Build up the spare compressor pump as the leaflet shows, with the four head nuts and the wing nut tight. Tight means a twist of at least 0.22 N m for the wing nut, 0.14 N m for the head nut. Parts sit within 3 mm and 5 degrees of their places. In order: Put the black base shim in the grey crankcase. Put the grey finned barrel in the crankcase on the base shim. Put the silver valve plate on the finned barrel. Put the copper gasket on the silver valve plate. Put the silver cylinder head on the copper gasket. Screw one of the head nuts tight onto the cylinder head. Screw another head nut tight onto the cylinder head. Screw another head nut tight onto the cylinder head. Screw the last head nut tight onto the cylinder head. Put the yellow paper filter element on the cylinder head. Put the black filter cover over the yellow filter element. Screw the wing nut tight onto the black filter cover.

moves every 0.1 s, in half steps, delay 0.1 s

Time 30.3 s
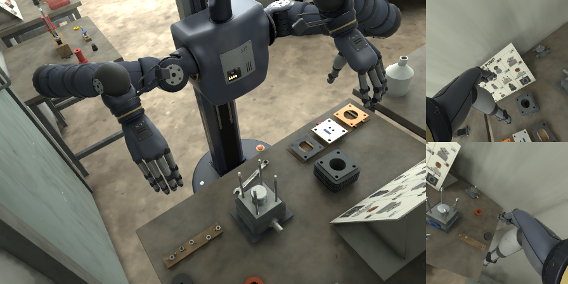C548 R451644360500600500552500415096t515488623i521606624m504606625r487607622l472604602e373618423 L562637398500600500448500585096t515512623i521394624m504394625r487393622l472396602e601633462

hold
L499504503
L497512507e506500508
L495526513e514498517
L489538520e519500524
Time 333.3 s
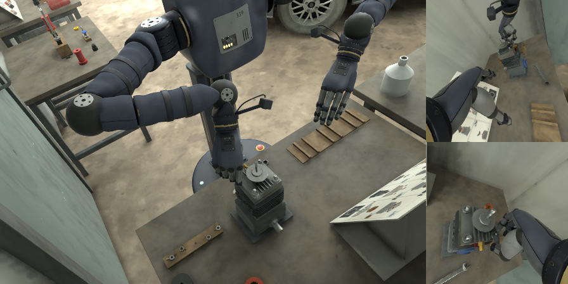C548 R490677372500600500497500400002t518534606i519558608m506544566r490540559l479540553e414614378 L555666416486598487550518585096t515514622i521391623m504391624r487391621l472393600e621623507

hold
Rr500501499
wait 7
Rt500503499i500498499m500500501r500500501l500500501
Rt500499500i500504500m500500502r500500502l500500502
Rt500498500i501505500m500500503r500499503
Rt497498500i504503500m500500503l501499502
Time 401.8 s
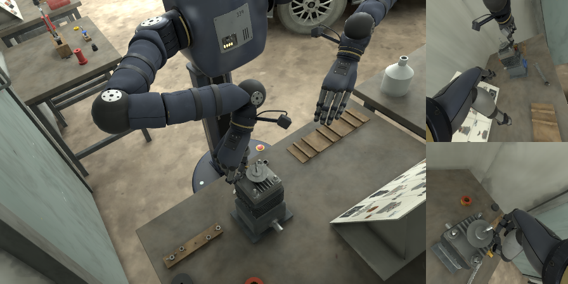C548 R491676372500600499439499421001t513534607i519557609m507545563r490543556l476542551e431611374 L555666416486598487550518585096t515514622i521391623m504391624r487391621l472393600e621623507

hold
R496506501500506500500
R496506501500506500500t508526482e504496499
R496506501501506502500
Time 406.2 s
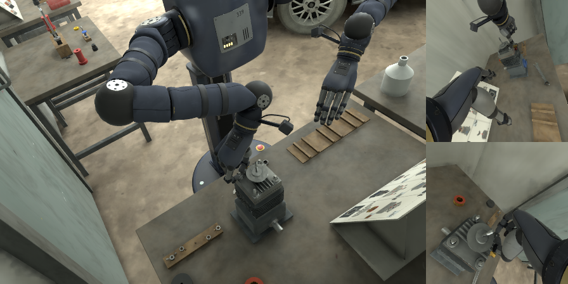C548 R491676372500600500427500431001t512534607i519557609m507545563r490543556l476542551e435605374 L555666416486598487549518585096t515514622i521391623m504391624r487391621l472393600e621623507

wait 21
Rt507524484i505477483
Rt507523485i505478484
Rt507522486i504479485
Rt507521487i504479486
Rt507520487i504480486
Rt507520488
Ri504481487
hold
Rt507520488i504481487
hold
hold
Rt507520489
Rt505506499i501494498m500499512r500497510l503497509
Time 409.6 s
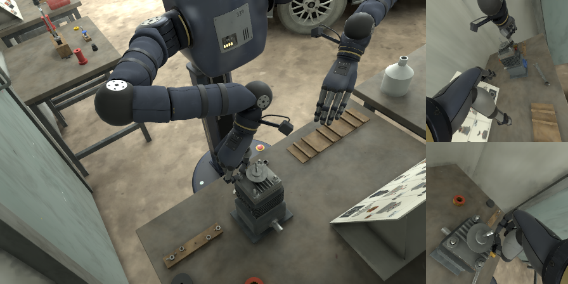C548 R491676372500600500427500431002t513533607i518556609m507545563r490543556l476542551e435605374 L555666416486598487550518585096t515514622i521391623m504391624r487391621l472393600e621623507

hold
R497508502
Rt503505497i501495497m499500502l501500501
Rt502512493i502489493m500499497r500501498l501501498
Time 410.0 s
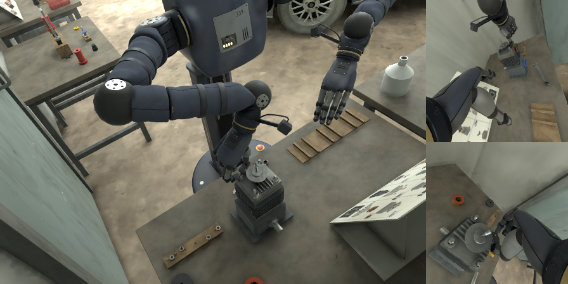C548 R490676373500600500427500432001t517533608i519555609m507544575r490540566l479539560e435605374 L555666416486598487550518585096t515514622i521391623m504391624r487391621l472393600e621623507

Rt503518489i503484489m500500497r500500497
Rm500500497r500500497l501501497
Rm499500497r500500497
Rm499500497r500500497l501500498
Rm500500497r500500497l500500498
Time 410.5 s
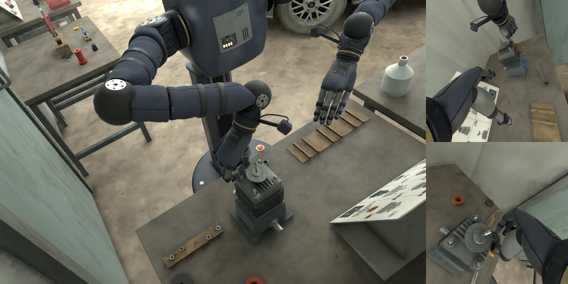C548 R490676373500600500427500432000t517535606i520553607m507545572r490540563l478540556e435605374 L555666416486598487550518585096t515514622i521391623m504391624r487391621l472393600e621623507

hold
Rm500500497r499500497l501501498
hold
Rm499500497r500501498l501501498
hold
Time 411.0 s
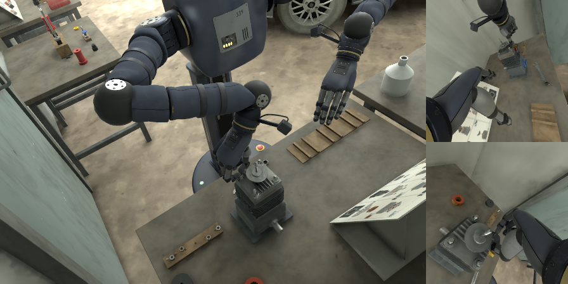C548 R490676373500600500427500432000t517535606i520553607m507547569r490540558l477541553e435605374 L555666416486598487550518585096t515514622i521391623m504391624r487391621l472393600e621623507

Rm499500497r500501498l500501498
hold
hold
Rr499502500
hold
hold
R501502497500500500500
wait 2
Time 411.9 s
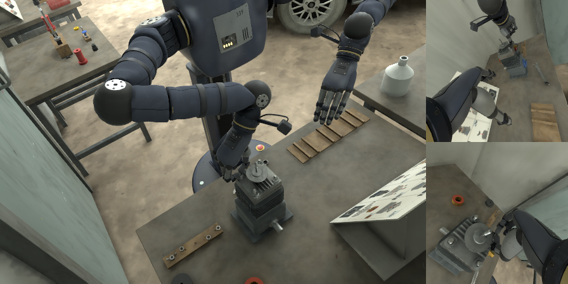C548 R490676373500600500427500432000t517535606i520553607m507547566r490542556l476542551e435605374 L555666416486598487550518585096t515514622i521391623m504391624r487391621l472393600e621623507

hold
R500500500
hold
hold
Rt502516490m500499498r499501499
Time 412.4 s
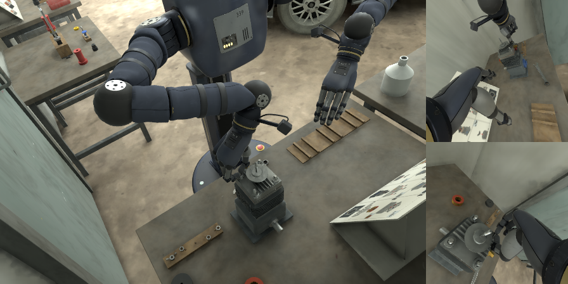C548 R490676373500600500427500432000t517535606i520553608m507547566r490542556l476542551e435605374 L555666416486598487550518585096t515514622i521391623m504391624r487391621l472393600e621623507

hold
Rt501510495i501492495m500500499r500501500
Rt500501500i500499500m500500501r500500501l500500501
Rt500499500i500501500m500500501
Rt500497500i500503500
Rt500496500i500504499l501500500
Rt500492500i499510500m500499501r500499501l501499501
Rt500493501i498510500m499498504r500499505l502498504
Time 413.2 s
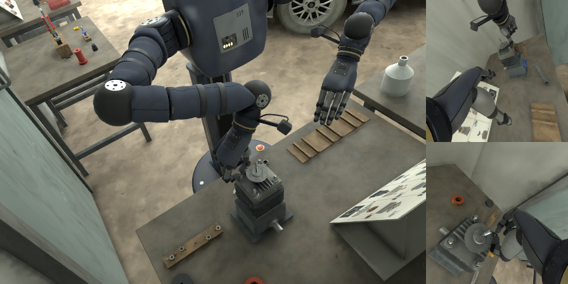C548 R490676373500600500427500432005t517532606i519556607m507547566r490542557l476542552e435605374 L555666416486598487550518585096t515514622i521391623m504391624r487391621l472393600e621623507

R500500500t500498500m499497506r500500504l502498505
Ri499503500r500499504
Rm500499503r500500502
R500502500500496500500m500500502r500500502l501500502
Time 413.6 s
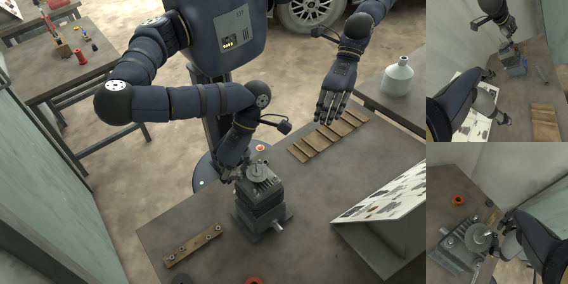C548 R490676373500600500427500432011t517528606i518565608m506544572r490541562l478539557e435605374 L555666416486598487550518585096t515514622i521391623m504391624r487391621l472393600e621623507

R503504501500488500500r500500502e502482503
R503504501500480500500r500500502l500500502e501472504
R500496500500474500500r500500502l500500501
R500490500500470500500
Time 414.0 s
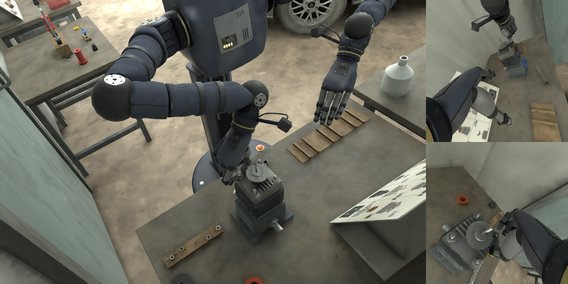C548 R490677373500600500435500424011t517528606i518566608m506544574r490541564l478539559e435602375 L555666416486598487550518585096t515514622i521391623m504391624r487391621l472393600e621623507

R500488500500468500500r500499501
R500488500500466500500r500499501
R500490500500466500500
R500490500500466500500
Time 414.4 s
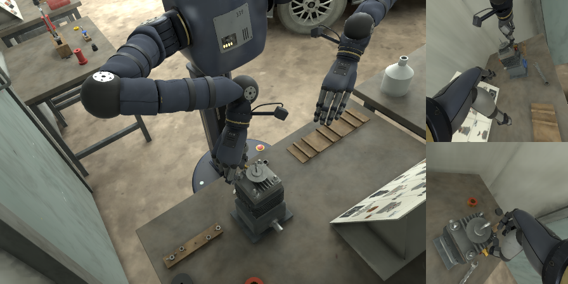C548 R490674372500600500456500410011t517528606i518566608m506544574r490540566l478539559e430600376 L555666416486598487550518585096t515514622i521391623m504391624r487391621l472393600e621623507

R500490500500468500500
R498492501500472500500
R499492498500478500500
R500494500500484500500
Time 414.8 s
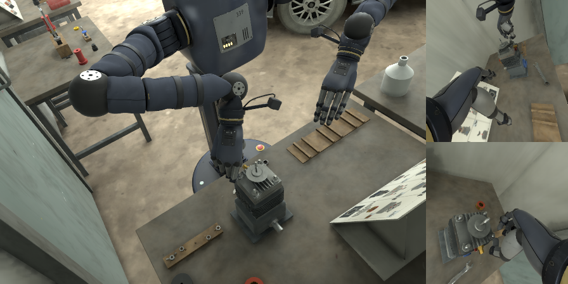C548 R490672373499600500477500403011t517528606i518566608m506544574r490540566l478539559e423599377 L555666416486598487550518585096t515514622i521391623m504391624r487391621l472393600e621623507

hold
hold
hold
Rt501499501i500501502
Rt501494508i498508510
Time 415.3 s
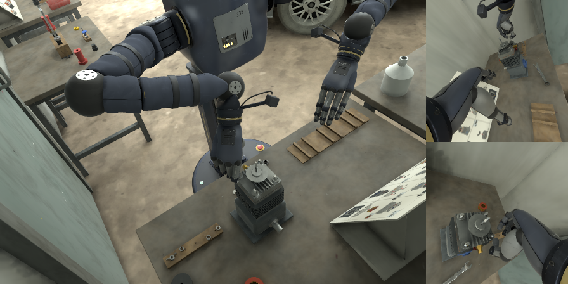C548 R490672372499600500482500402011t517528606i518566608m506544574r490540566l478539559e421599378 L555666416486598487550518585096t515514622i521391623m504391624r487391621l472393600e621623507

Rt501481517i497522517
Rt501469516i498529514
Rt499470508i500528504
Rt497479500i501516498
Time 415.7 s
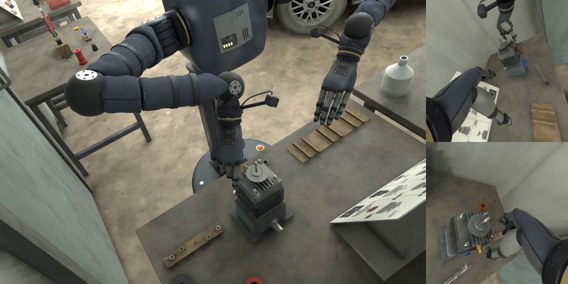C548 R490672372499600500482500402051t518502625i514594626m506544574r490540566l478539559e421599378 L555666416486598487550518585096t515514622i521391623m504391624r487391621l472393600e621623507

hold
hold
Ri500501500
hold
hold
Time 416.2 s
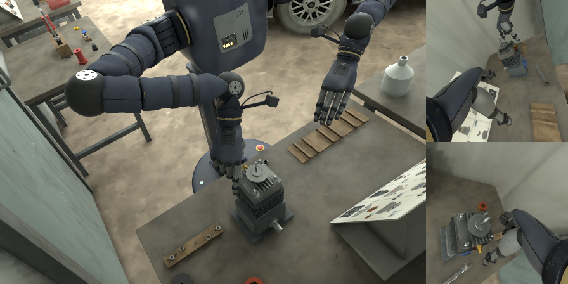C548 R490672372499600500482500402071t516488623i515606623m506544574r490540566l478539559e421599378 L555666416486598487550518585096t515514622i521391623m504391624r487391621l472393600e621623507

hold
Rt500511501i500487502
Rt500516501i500482502
Rt500514501i500485501
Rt500512500i500489500
Rt499513500i500489500
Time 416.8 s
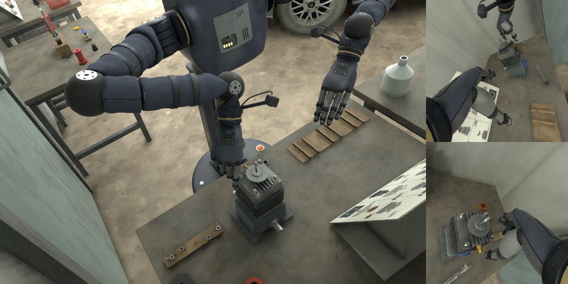C548 R490672372499600500482500402049t516502624i515589626m506544574r490540566l478539559e421599378 L555666416486598487550518585096t515514622i521391623m504391624r487391621l472393600e621623507

Rt500513500i500489500
Rt500511500i500489500
Rt500509500i500487500
Rt500509500i500492500
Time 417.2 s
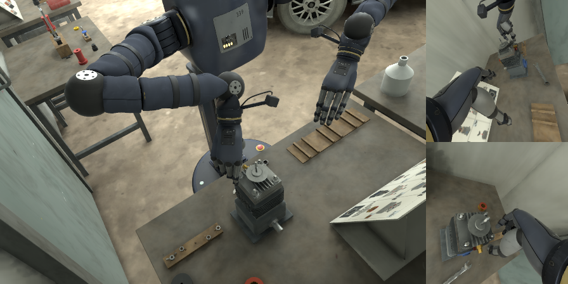C548 R490672372499600500482500402027t515517625i515575626m506544574r490540566l478539559e421599378 L555666416486598487550518585096t515514622i521391623m504391624r487391621l472393600e621623507

Rt500509500i500494500
Rt500505499i500492498
Rt500501500i500498500
Rt500505499i500494499
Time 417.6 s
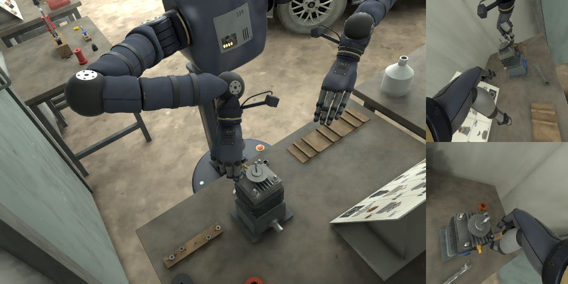C548 R490672372499600500482500402012t515527624i515565625m506544574r490540566l478539559e421599378 L555666416486598487550518585096t515514622i521391623m504391624r487391621l472393600e621623507

Rt501514496i502488496m500500497r500500497l501500498
Rt500501500i500502500m500500501r499500500l500500501
Rm500500501r500500501l500500501
Rt499493502i497510502
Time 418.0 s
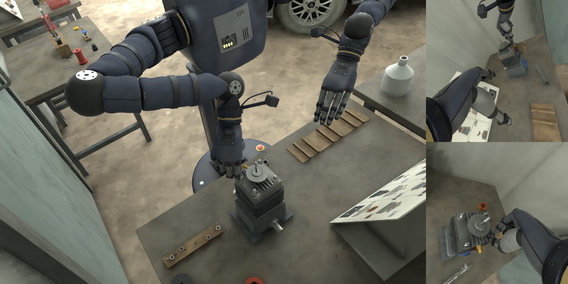C548 R490672372499600500482500402000t516536622i517556623m507544573r490540565l478539558e421599378 L555666416486598487550518585096t515514622i521391623m504391624r487391621l472393600e621623507

R500502500i499503501
R500504500
R500504500
R500504500
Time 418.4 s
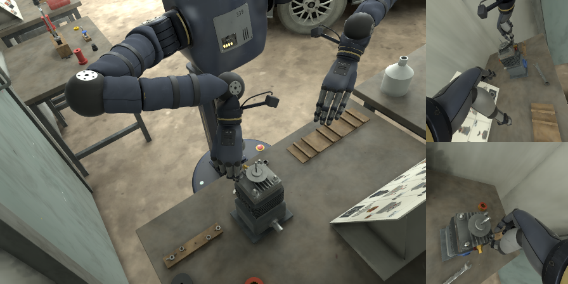C548 R490672372499600500482500402010t515529624i515565626m506544574r490540566l478539560e421599378 L555666416486598487550518585096t515514622i521391623m504391624r487391621l472393600e621623507

R498504501
R499504503
hold
R500500500
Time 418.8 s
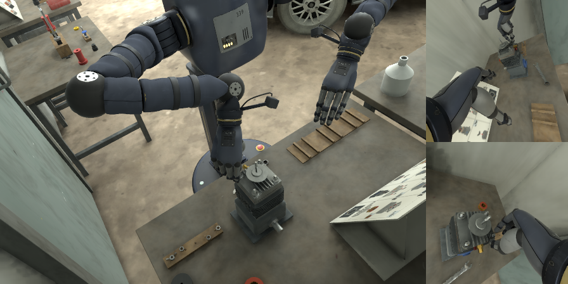C548 R490673373500600500482500402010t515529624i515565626m506544574r490540566l478539560e421600378 L555666416486598487550518585096t515514622i521391623m504391624r487391621l472393600e621623507

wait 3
R502500499
R503502498
R503502498
R502500499
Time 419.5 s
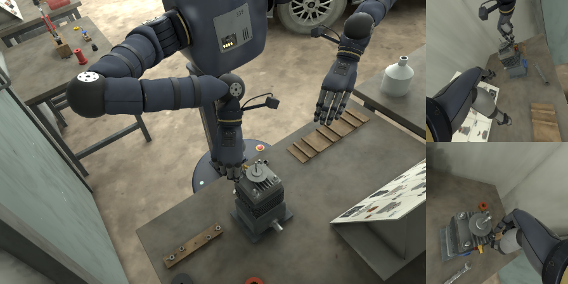C548 R491673372499600500482500402010t515529624i515565626m506544574r490540566l478539560e421600378 L555666416486598487550518585096t515514622i521391623m504391624r487391621l472393600e621623507

hold
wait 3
Rt500506500i500494500
hold
Rt500505500i501494500
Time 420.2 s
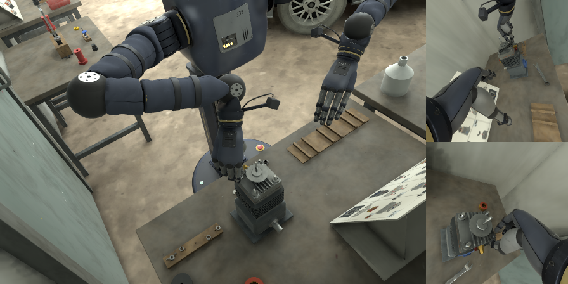C548 R491673372499600500482500402009t515530624i515564626m506544574r490540566l479539560e422600378 L555666416486598487550518585096t515514622i521391623m504391624r487391621l472393600e621623507

Rt500499500i501494500
Rt500498500i501494500
Ri501493500
Rt500509498i501491497r500500499
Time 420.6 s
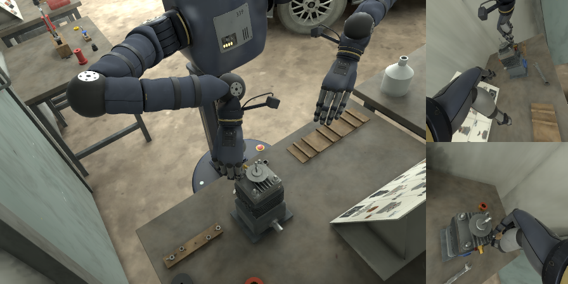C548 R491673372500600500482500402003t515532625i516556626m506544574r490540566l478539560e421600378 L555666416486598487550518585096t515514622i521391623m504391624r487391621l472393600e621623507

Rt502524492i504478490m500500497r500500497l501500498
Rt500506500i500497499m500499500r499500500l501500500
Rt500507500m500499500r500500501
Rt501513496i503485495m500498499r500501500l501500500
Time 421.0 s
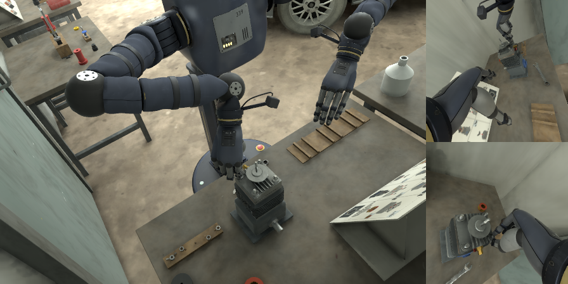C548 R491672372500600499481499402002t515533625i516554626m506545575r490540565l478539559e421600378 L555666416486598487550518585096t515514622i521391623m504391624r487391621l472393600e621623507

Rt503526489i506471487m500500497r500500497l501500497
Rt505537480i509459476m500500497
Ri508460476m500500497r500500497
Rt505537481m500500497r500500497l501501498
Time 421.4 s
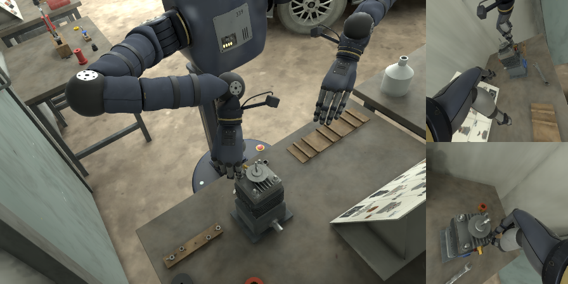C548 R491672372500600499481499402000t515535624i516553626m506544573r490539563l478539557e421600378 L555666416486598487550518585096t515514622i521391623m504391624r487391621l472393600e621623507

R501512502m500500497l501501498
Rm500500497r500500497l501501498
R501502497500500500500m500500497r499500497l500501498
Rm500500497l500501498
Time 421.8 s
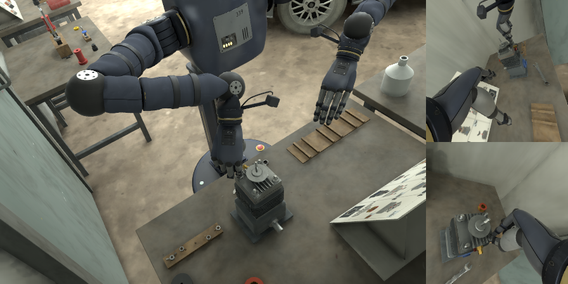C548 R491672372500600499481499402000t515537624i517552626m506545571r491540561l478540555e421599378 L555666416486598487550518585096t515514622i521391623m504391624r487391621l472393600e621623507

Rt505535482m500500497r499501498l500501498
Rt505530486i507467481m500500497
R501500497500500500500t504525489i506472485m500500497r500502499
Rt503520492i504477489m500500497r500502500
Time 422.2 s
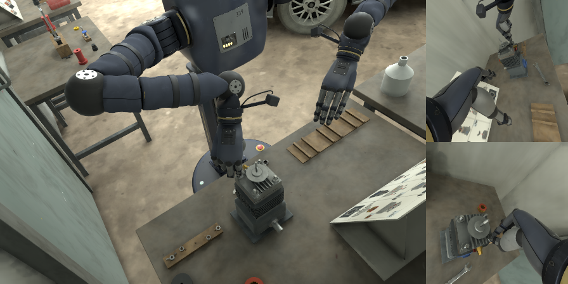C548 R491671372500600499481499402000t514537624i517550625m506545569r490540558l477542552e421599378 L555666416486598487550518585096t515514622i521391623m504391624r487391621l472393600e621623507

Rt503515495i503483493l502499501
R500504500t502509497i502488495m500498498r499501502
Rt501507498i501491497m500498501r499501503l502499502
R500500500t502510498r499500503l501499503
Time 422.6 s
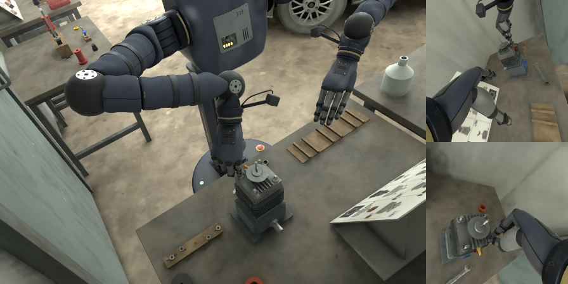C548 R491671372500600498481498402000t514535624i517549625m507544566r490541559l478541553e421599378 L555666416486598487550518585096t515514622i521391623m504391624r487391621l472393600e621623507

Rm500500503
Rr500500502
Rm500500502
Rt502506498i501495498m500500501
Rt500501500i500499500m500500499r500500499l500500499
Rt500499500i500502501
Rt500498500i499503501
